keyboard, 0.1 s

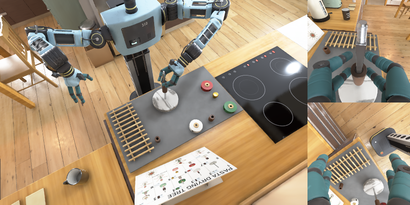R -414 626 432, 0 100 1, 12 -1 99, 112, tips 19 -66 131, 19 66 131, -19 66 131, -19 -66 131. L -12 707 506, -72 53 -45, -54 -1 84, 22, tips 19 19 131, 19 -19 131, -19 -20 131, -19 21 131. Base. Camera 939, -8 88 47, 100 9 0

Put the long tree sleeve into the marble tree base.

L> f17
